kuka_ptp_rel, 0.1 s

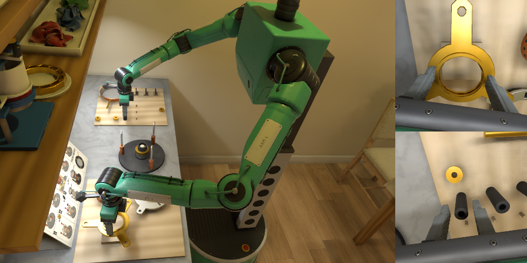R joints 46 35 -68 75 57 -76 37, 621 -265 65, 0 0 -100, 0 -100 0, 36. L joints 41 41 -50 71 56 -81 9, 638 395 96, 1 0 -100, -18 -98 0, 79. Torso joints 902. Base. Camera 562 965 1015, -21 -73 -65, -98 15 14

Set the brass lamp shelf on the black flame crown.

R: PTP_REL {A1 -0.03, A2 -0.01, A3 -0.01, A4 -0.04, A5 -0.02, A6 0.05, A7 -0.02}
L: PTP_REL {A1 0.67, A2 0.81, A3 0.32, A4 2.20, A5 0.53, A6 -1.84, A7 1.07}
L: GRIP(69.1)
